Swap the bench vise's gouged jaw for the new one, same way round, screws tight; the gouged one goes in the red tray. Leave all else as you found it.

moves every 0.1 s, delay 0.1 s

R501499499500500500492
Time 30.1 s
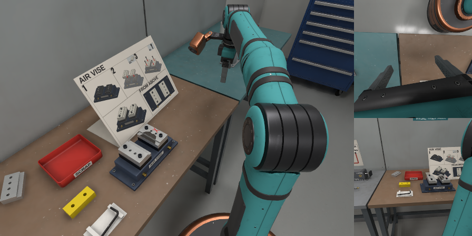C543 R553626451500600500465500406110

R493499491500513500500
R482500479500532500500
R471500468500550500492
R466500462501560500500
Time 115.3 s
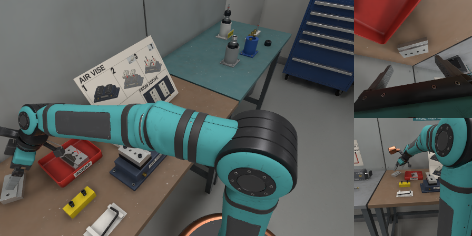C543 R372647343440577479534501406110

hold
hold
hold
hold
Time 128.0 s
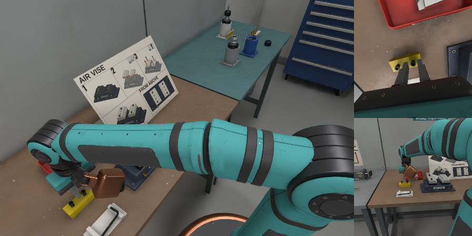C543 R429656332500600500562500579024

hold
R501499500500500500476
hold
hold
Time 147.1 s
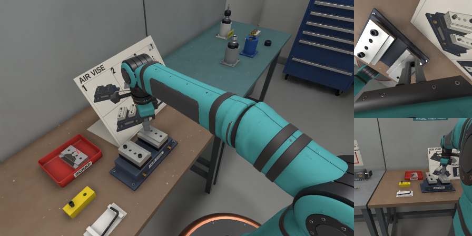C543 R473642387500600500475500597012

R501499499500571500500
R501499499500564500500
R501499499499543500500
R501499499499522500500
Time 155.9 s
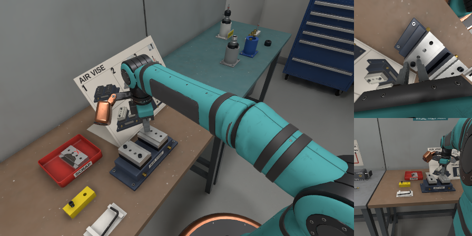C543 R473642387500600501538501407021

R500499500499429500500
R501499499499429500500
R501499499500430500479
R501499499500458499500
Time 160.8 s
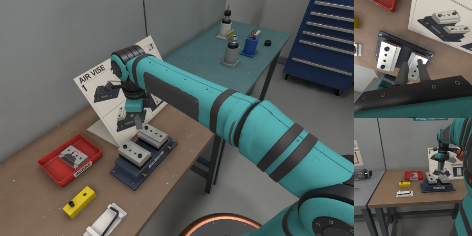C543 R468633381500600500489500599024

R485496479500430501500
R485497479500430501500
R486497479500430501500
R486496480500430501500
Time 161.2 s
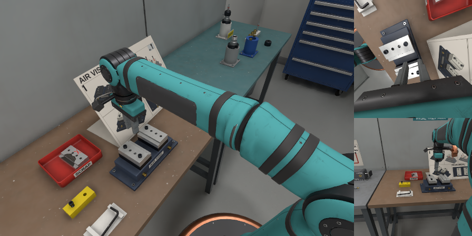C543 R463632375501600500421501561024

R486496479500430501500
R485496479500430501500
R485496479500430501500
R485496480500430501500
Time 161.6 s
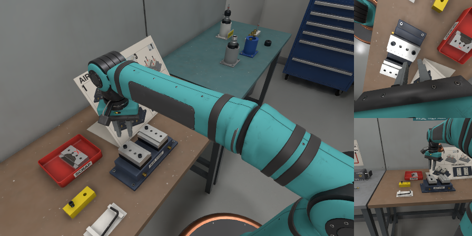C543 R458631368501600500401501485024

R486496480500430500500
R486497480499430500500
R486497480499430500500
R485497479499430500500
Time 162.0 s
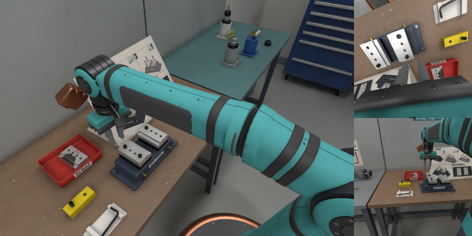C543 R453630361501600501443501418024

R484498478499430501500
R482501476499430501500
R480505473499431500500
R477509470499431500500
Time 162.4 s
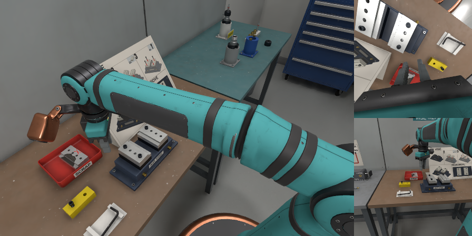C543 R447630354500600501521501402024

R476512468499430500500
R475514468499430500500
R475515467499430500500
R475515467499430500500
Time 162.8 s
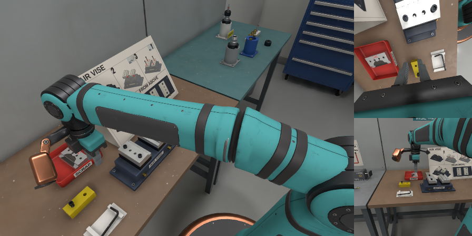C543 R440633345500600501579500439024

R475514466499430500500
R475514466499430500500
R475514466500430500500
R476515468500432500500
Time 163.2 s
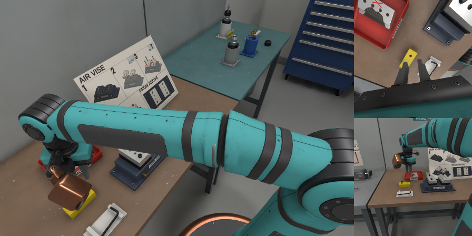C543 R431639333500600500597500525024

R478516471500435500500
R483522478499451500500
R490529486499471500500
R496525493
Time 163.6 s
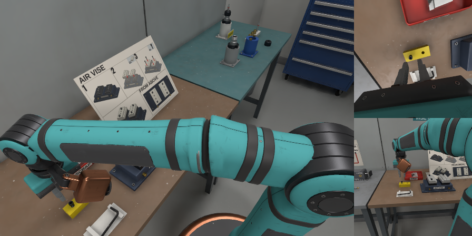C543 R423646324500600500559500581024

R500516497
hold
hold
hold
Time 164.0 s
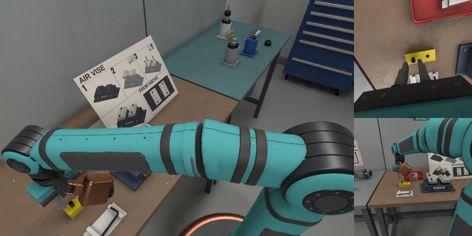C543 R423651323500600500555500584024

R501506501
R501513501
R500515501
R500511500
R500505500
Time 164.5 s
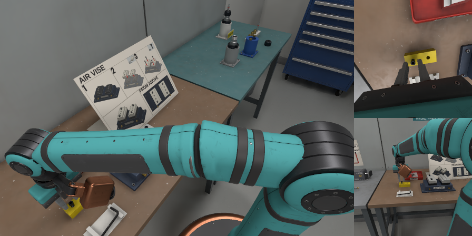C543 R423655323500600500555500584024

hold
hold
R501499500500500500476
hold
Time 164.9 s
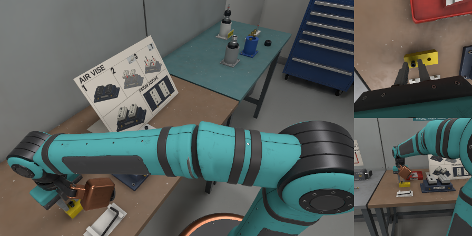C543 R422656323500600500555500584024

hold
hold
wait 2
R501485500
R503472502
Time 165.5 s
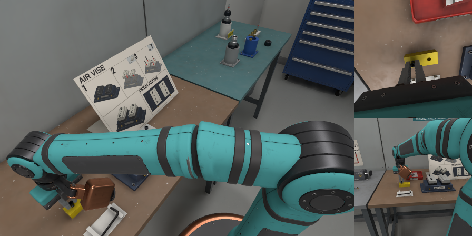C543 R422656323500600500555500584012

R510461512
R517462522
R516473521
R510485513
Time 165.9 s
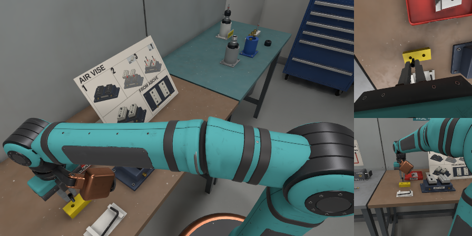C543 R425646326500600499555500584012

hold
hold
R501499500
hold
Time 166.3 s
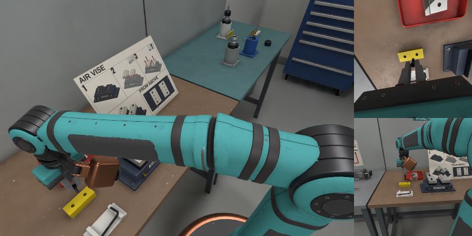C543 R427643329500600500555500584012

R508493510
R520483527
R532473544500503500500
R539467554501507500500
R544469555501512500500
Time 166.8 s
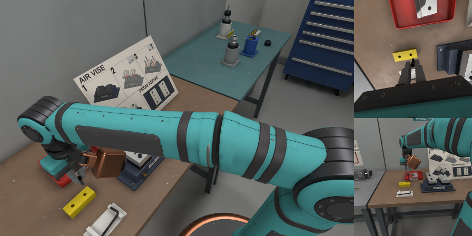C543 R430640334500600499555501584012

R550475551501515500500
R557483545501517499500
R564490540501518499500
R568496537501521499500
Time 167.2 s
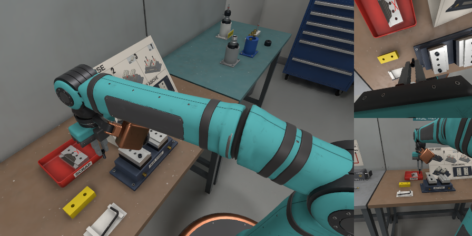C543 R447630353499600499567501574012

R570498536501526499500
R567500534501527499500
R562502532501525499500
R552505529501519499500
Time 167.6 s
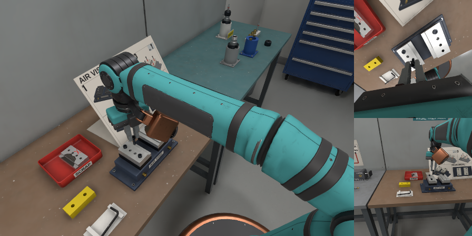C543 R469629365499600499584501554012

R541508525
R528508519
R516506511
hold
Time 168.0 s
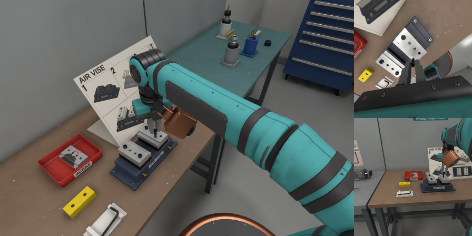C543 R483632374500600500592501540012

hold
hold
hold
R502499502
R504499504
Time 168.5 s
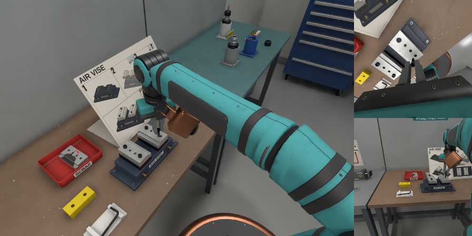C543 R485633375500600500592500540012

R505500506
R505501506
R504502504
R502503502
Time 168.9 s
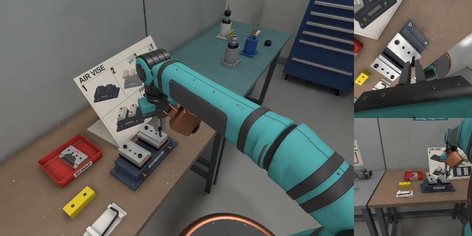C543 R486633377500600500592500540012

R501505500
R501508499
R501513499
R501517499
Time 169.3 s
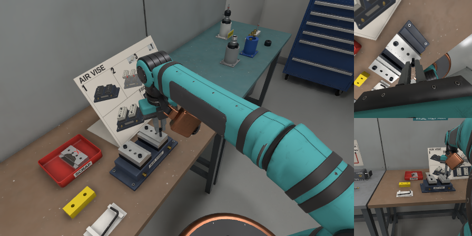C543 R486635378500600500592500540012

R501517500
R501514500
hold
hold
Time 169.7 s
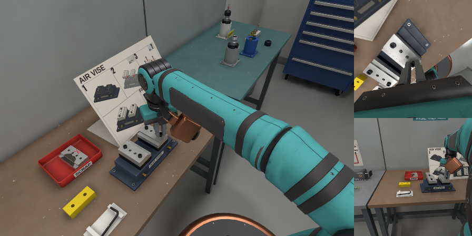C543 R487641378500600500592500540012

hold
R501501499500523500500
R501501499500545500500
R501501499500564500500
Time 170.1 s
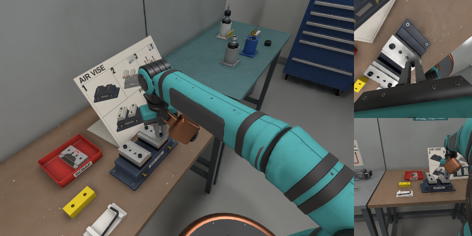C543 R487641378500600500593500536012

R501501499500569501500
R501501499500570501500
R501501499500571501500
R501501499500571501500
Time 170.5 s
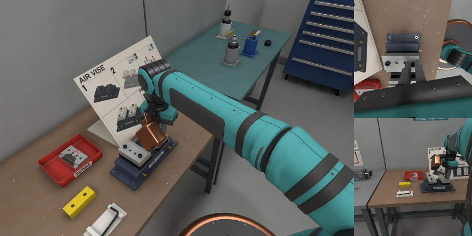C543 R487641378501600500589500454012

R500501499500571501500
R500501499500571501500
R500501499500571501500
R500501499501571501500
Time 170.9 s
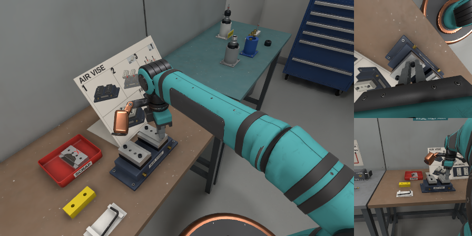C543 R487641378501600500537499407012

R500501499501571500500
R500501500501571500500
R500501500501571500500
R500501500501570500500
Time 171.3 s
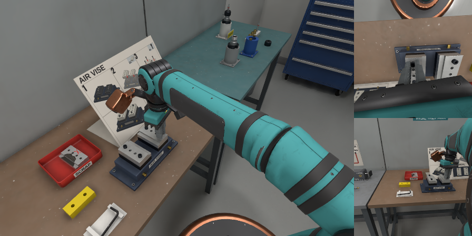C543 R487641377500600499449500414012

R500501500501570500500
R500501500501571500500
R500501500501571500500
R500501500501571500500
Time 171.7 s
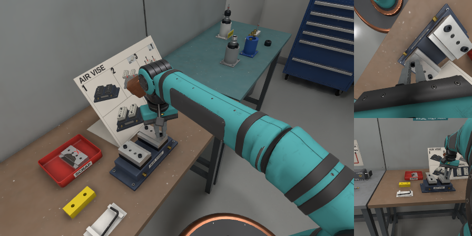C543 R487641377500600499403500478012

R501501500501571500500
R501500500500571499500
R501500500500571499500
R501500500500571499500
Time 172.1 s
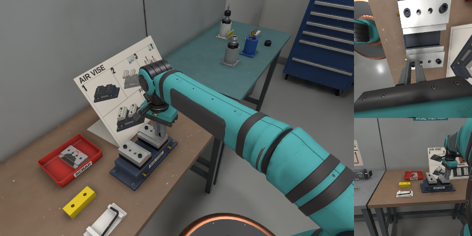C543 R487641377500600500417500556012

R501500500500571500500
R501500500500571500500
R502500500500570500500
R502500500499570499500
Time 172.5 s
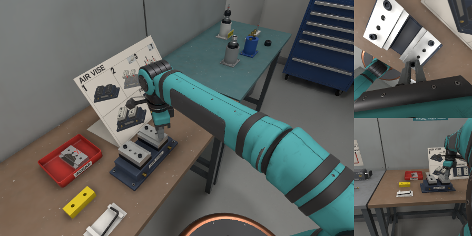C543 R486641378499600500483499599012

R502500500499571500500
R502500499499561500500
R502500499500540500500
hold
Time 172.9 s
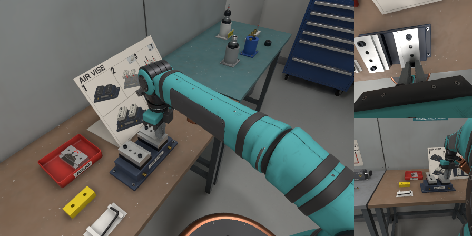C543 R486641378500600501555500583012

hold
hold
hold
R501500499499478499515
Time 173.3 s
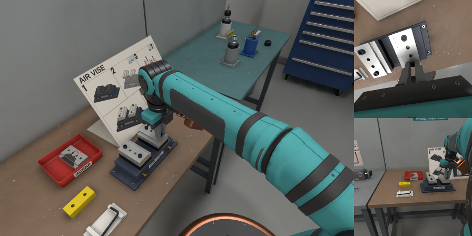C543 R486641378500600501563500578012

R501500499499455499509
R501500499499436500500
R501499499500430500500
R501499499500429500500
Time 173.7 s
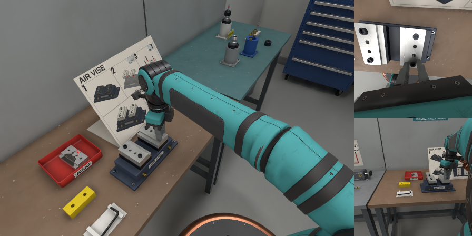C543 R487641378500600499519501598021

R501499499501429500500
R501499500501429500500
R501498500501429501500
R501498500500429501500
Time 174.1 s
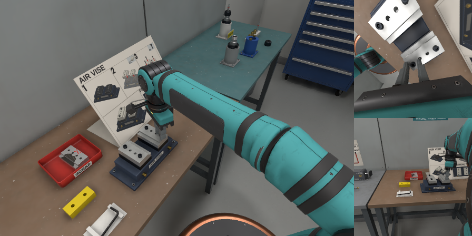C543 R487641378500600500441500581021

R501499499500429500500
R501499499500430500500
R501499499500430500500
R501499500500430501500
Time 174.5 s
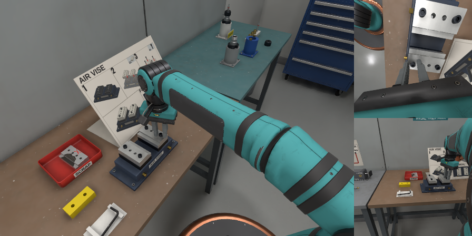C543 R487641377501600500403501522021

R501499500500429501500
R501499500500429501500
R501499499500429501500
R501499499500429500500
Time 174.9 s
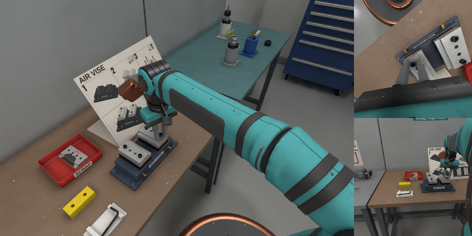C543 R487641378500600500423501436021

R501499499500429500500
R501499500499429500500
R501499500499430500500
R501499500499430500500
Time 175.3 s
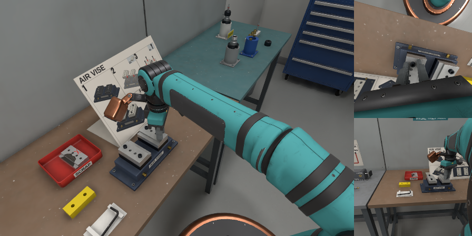C543 R487641377500600501484501401021

R500498499500430500500
R501498499500429500500
R501499499500429500500
R501499500499429499500
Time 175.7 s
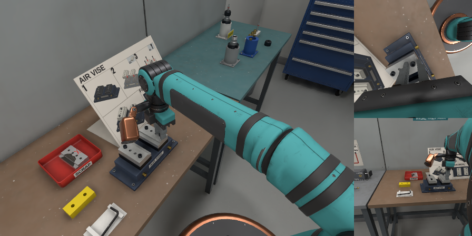C543 R487641377500600501569501427021

R501499500499430499479
R500499500500458499500
R501499499500502500500
R501499499500542500500
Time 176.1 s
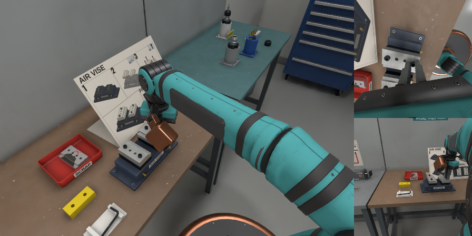C543 R487641378500600500599500485012

R501499499500563500500
R501499499500570500500
R501499499500570500500
R501499499500571501500
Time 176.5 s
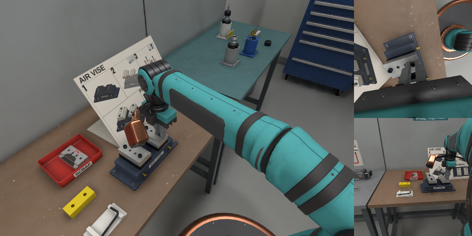C543 R487641378501600500568500427012

R501499499500571501500
R501499500500571501500
R501499500500571500500
R501499500501570500500
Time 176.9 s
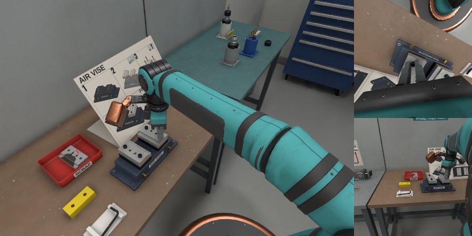C543 R487641378500600500493500400012

R501499499501570500500
R501499499501570500500
R501499499501571500500
R501499499501571500500
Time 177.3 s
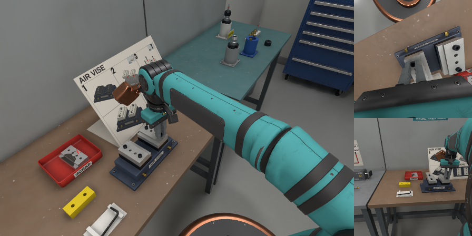C543 R487641378500600500423500436012

R501499500500571500500
R501499500500571499500
R501499499500571499500
R501499499500571499500
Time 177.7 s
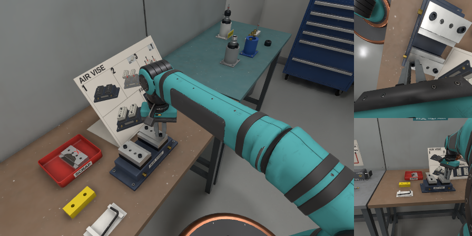C543 R487641378499600500401499513012

R501499499500570499500
R501499499500570499500
R501499499500571499500
R501499499500571499500
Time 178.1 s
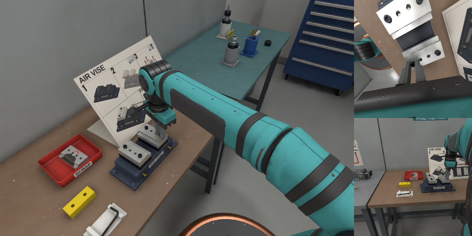C543 R487641378500600500441499581012

R501499499500571500500
R501499499499570500500
R501499499499571500500
R501499499499564500500
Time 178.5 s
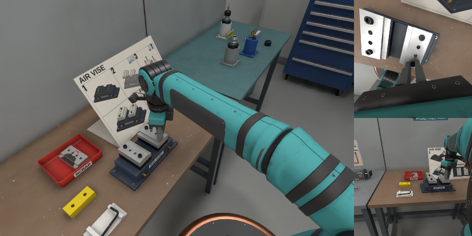C543 R487641378500600501519499598012

R501499499499544500500
hold
hold
hold
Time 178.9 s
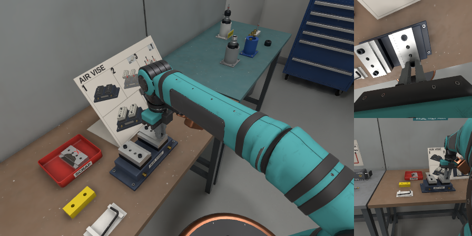C543 R487641378500600500563500578012

hold
R501499499500478500514
R501499499500455500509
R501499499500436500500
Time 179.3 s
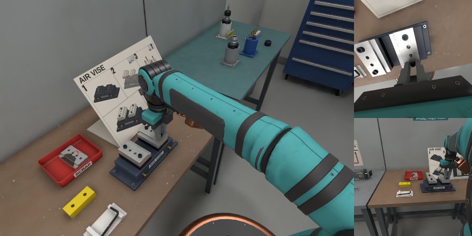C543 R487641377500600500554500584025

R500499500500430500500
R500499500500429500500
R501499500500429500500
R501499499500429500500
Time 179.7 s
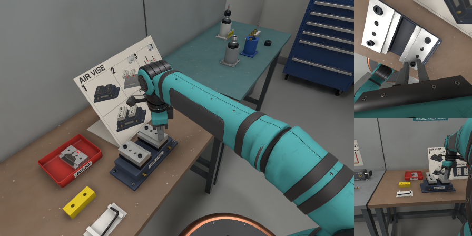C543 R487641378500600500478500598021

R501499499500429501500
R501499499500429501500
R501499500500430501500
R501499500501430501500
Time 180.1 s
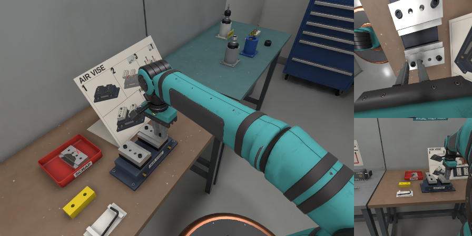C543 R487641377500600499414501551021

R501499500501430501500
R501499499500429501500
R501499499500429500500
R501499499500429500500
